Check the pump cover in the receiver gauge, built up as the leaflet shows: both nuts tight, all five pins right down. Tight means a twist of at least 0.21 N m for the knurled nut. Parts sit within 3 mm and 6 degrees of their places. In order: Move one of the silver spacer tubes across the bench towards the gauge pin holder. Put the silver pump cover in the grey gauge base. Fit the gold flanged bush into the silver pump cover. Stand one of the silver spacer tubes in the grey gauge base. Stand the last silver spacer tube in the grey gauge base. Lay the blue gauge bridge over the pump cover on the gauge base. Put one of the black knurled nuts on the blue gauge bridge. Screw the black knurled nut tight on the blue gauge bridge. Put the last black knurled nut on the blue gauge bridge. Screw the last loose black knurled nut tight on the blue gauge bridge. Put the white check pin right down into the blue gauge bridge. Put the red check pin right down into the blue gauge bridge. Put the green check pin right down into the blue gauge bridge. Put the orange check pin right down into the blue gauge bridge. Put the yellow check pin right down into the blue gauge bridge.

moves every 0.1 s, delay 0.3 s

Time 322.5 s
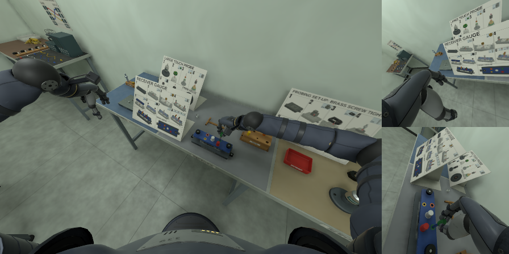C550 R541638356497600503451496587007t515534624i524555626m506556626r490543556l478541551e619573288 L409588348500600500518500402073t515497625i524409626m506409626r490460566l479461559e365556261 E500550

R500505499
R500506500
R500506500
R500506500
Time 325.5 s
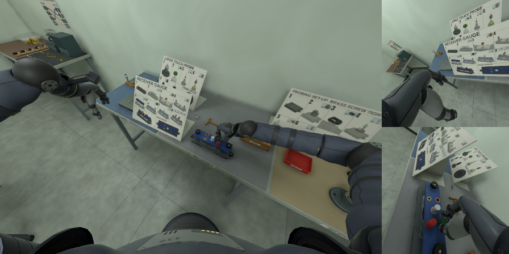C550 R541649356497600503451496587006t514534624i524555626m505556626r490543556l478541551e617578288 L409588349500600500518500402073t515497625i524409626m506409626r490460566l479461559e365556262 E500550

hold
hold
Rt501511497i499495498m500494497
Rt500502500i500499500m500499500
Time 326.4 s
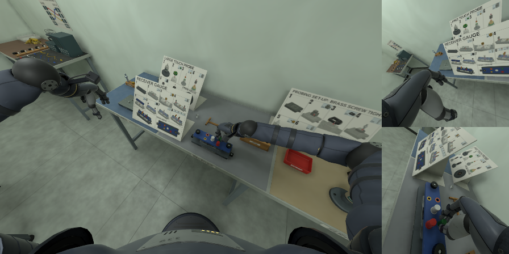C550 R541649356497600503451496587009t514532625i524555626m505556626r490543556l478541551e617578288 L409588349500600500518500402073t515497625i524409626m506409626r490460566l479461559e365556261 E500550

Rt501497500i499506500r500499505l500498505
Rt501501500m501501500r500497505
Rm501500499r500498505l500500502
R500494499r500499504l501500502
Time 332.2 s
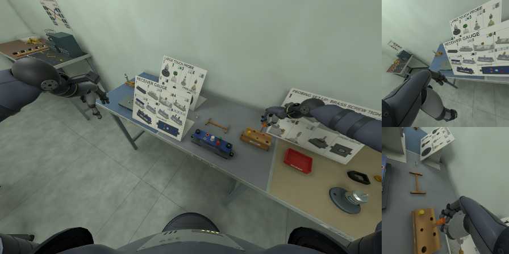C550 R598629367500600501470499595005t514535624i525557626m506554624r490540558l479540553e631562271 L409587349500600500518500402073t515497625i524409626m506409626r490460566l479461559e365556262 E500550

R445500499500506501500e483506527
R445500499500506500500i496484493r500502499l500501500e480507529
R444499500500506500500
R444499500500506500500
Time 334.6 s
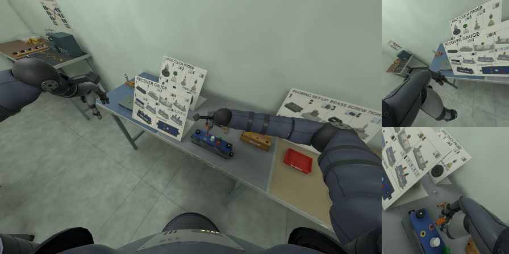C550 R525635366496600505501495600005t515536624i525558626m506553624r490543556l478542551e600576304 L409588349500600500518500402073t515497625i524409626m506409626r490460566l479461559e365556261 E500550

hold
hold
hold
R501500500
R502501500
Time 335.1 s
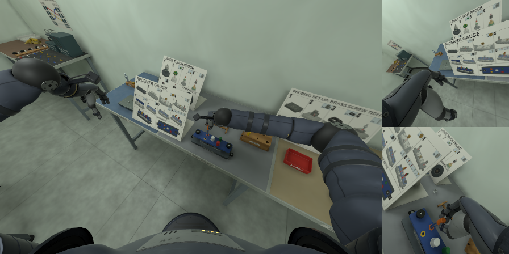C550 R525635366496600505501495600005t515536624i525558626m506554625r490543556l478542551e600576304 L409588348500600500518500402073t515497625i524409626m506409626r490460566l479461559e365556261 E500550

R502502500
R501502500
R501502499
R500502499
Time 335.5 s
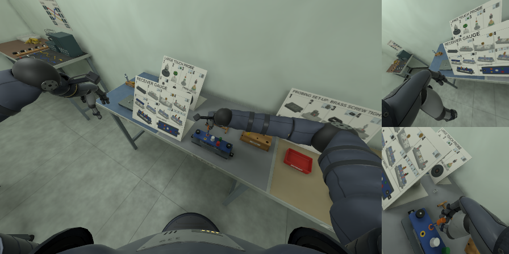C550 R525636366496600505501495600005t515536624i525558626m506554625r490543556l478542551e600576304 L409588348500600500518500402073t515497625i524409626m506409626r490460566l479461559e365556261 E500550

R500503499
R499504500
R500504500
R500504499t505516495
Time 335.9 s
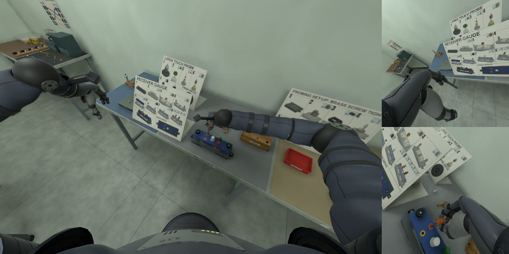C550 R526637366496600505501495600005t515536624i525558626m506554625r490543556l478542551e600576303 L409588348500600500518500402073t515497625i524409626m506409626r490460566l479461559e365556261 E500550

R500505499
R500506499
R500505500
R500505500
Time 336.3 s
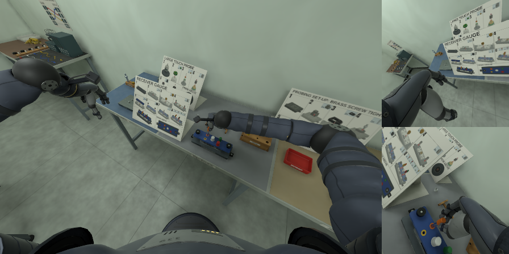C550 R526639365496600505501495600005t515536624i525558626m506554625r490543556l478542551e600577303 L409588348500600500518500402073t515497625i524409626m506409626r490460566l479461559e365556261 E500550

R500505500
R500506500m500501500
R500506500
R500505500e499499501
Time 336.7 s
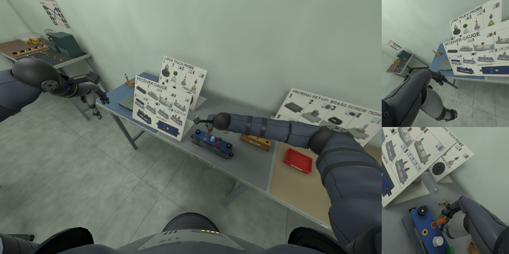C550 R525641365496600505500495600005t515535624i525558626m506553625r490543556l478542551e600579303 L409588348500600500518500402073t515497625i524409626m506409626r490460566l479461559e365556261 E500550

R500505500
R500505500m500499500
R500506500
R500505500
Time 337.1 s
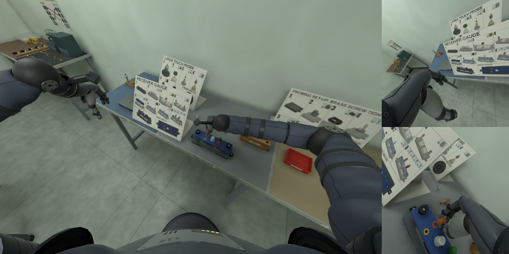C550 R525643365496600505501495600006t515536624i525558626m506555625r490543556l478542551e599579303 L409588349500600500518500402073t515497625i524409626m506409626r490460566l479461559e365556261 E500550

R501505499
R501505499
R500506500
R500506500
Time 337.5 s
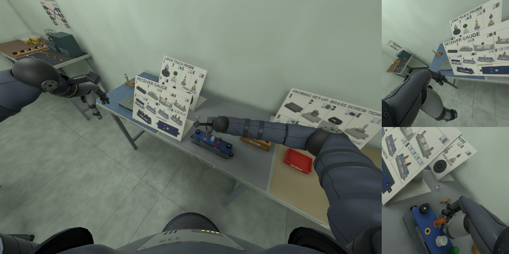C550 R525646365496600505500495600006t515535624i525558626m506554625r490543556l478542551e598580303 L409588348500600500518500402073t515497625i524409626m506409626r490460566l479461559e365556261 E500550

R500506499
R500505499
R500504500
hold
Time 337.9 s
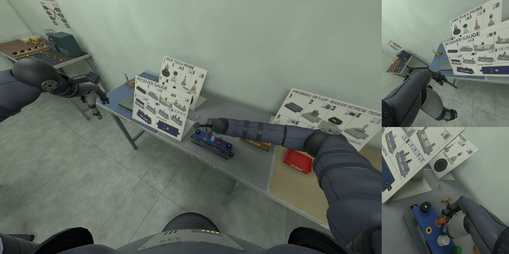C550 R526648365496600505501495600006t515536624i525558626m506555625r490543556l478542551e598582303 L409588348500600500518500402073t515497625i524409626m506409626r490460566l479461559e365556261 E500550

hold
R500500500
hold
hold
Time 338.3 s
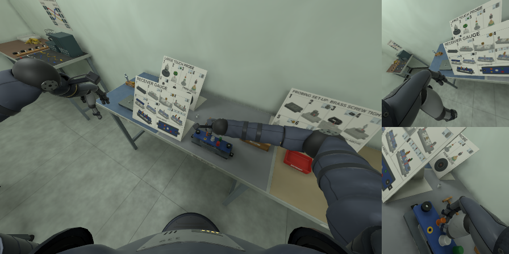C550 R525649366496600506500494600006t515536624i525558626m506554625r490543556l478542551e598582303 L409588349500600500518500402073t515497625i524409626m506409626r490460566l479461559e365556261 E500550

hold
hold
hold
Rt502508498i498491497
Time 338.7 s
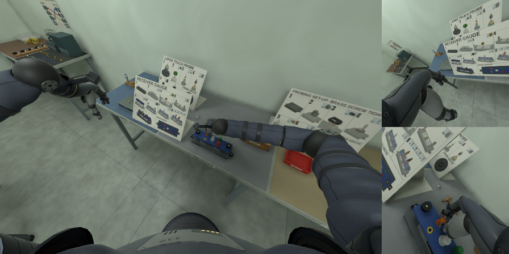C550 R525649365496600505501495600006t515535624i525558626m506554625r490543556l478542551e598582303 L409588348500600500518500402073t515497625i524409626m506409626r490460566l479461559e365556261 E500550

Rt500501500i500499500m500499500
Rt500499500i500502500m500502500
Rt500498500i499503500m500503500
Rt500496500i499503500m500505500
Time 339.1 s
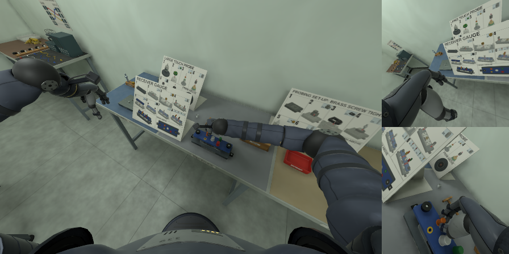C550 R525649365496600505501495600006t515535625i525558626m506554625r490543556l478542551e598582303 L409588349500600500518500402073t515497625i524409626m506409626r490460566l479461559e365556261 E500550

Rt500492499i500508499m500510500r500499502l500499501
Rt500494500i499506499r500496504l501498505
Rt500497500i499504499r500499505l500499503
Ri499500499r500499503l501498505
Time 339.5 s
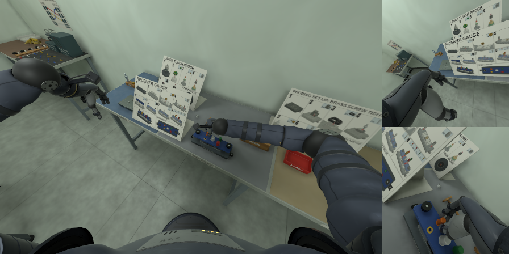C550 R525649365496600505501495600016t515530625i524563626m506560625r490543556l478542551e598582303 L409588348500600500518500402073t515497625i524409626m506409626r490460566l479461559e365556261 E500550

Ri500499500r500501504l501499504
R500492500
R501478500r500501503l500500502
R507469499500497500500m500501500r500500502
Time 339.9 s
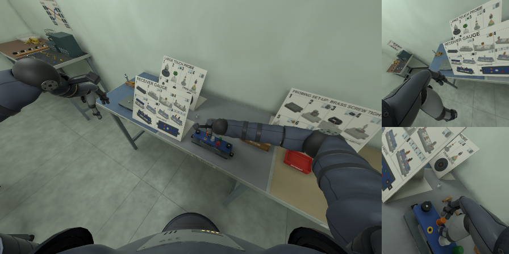C550 R525649365496600505501495600024t514527624i524566625m506566625r490541562l479539557e598582303 L409588349500600500518500402073t515497625i524409626m506409626r490460566l479461559e365556261 E500550

R518471498499492499500l500500501
R531478500499490499500t500499500i500501500r500499501
R542486502499491499500r500499501e531480481
R549494502499492499500m500501500e532480477
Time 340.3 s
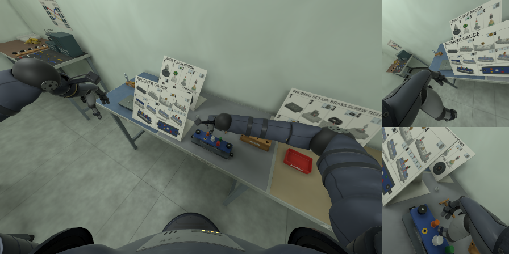C550 R529639365496600505495495600024t515527625i524566626m506567625r490541565l479539559e603577301 L410588349501600500518500402073t515497625i524409626m506409626r490460566l479461559e365556261 E500550

R551499502499493499500
R551501501499494499500i500501500
R551499502499494500500
R551500503499493500500t501499500m500501500
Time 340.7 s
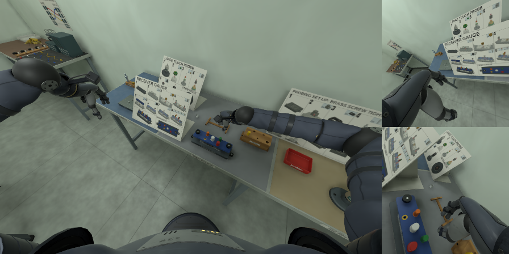C550 R545635366497600503484496599026t514526625i524567626m506567625r490540566l479539559e613570295 L409588348500600500518500402073t515497625i524409626m506409626r490460566l479461559e365556261 E500550

R551502504499493499500
R548504503499493499500i500501500
R544506503499493499500t500499500e509492487
R534508503500492499500i500501500m500501500
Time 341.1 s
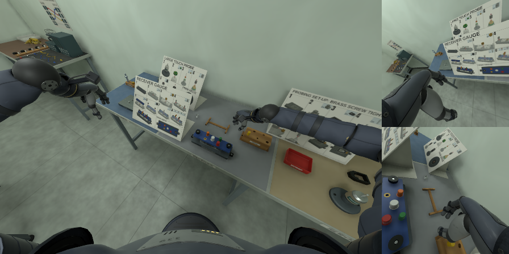C550 R567635367498600502474498597027t515526625i524568626m506568625r490540566l479539559e623566284 L409588349500600500518500402073t515497625i524409626m506409626r490460566l479461559e365556261 E500550

R522510502500492499500
R511509500499494499500
hold
R500501500
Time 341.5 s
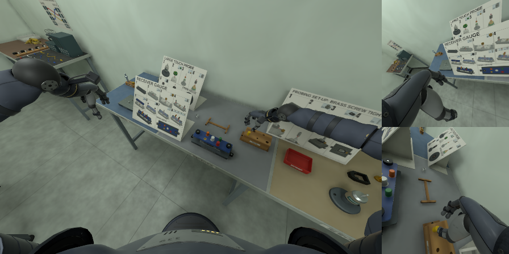C550 R584638368499600501464499593029t515525625i524569626m506569625r490540566l479539559e627563279 L409588349500600500518500402073t515497625i524409626m506409626r490460566l479461559e365556261 E500550

hold
hold
hold
R500509499
R500518498
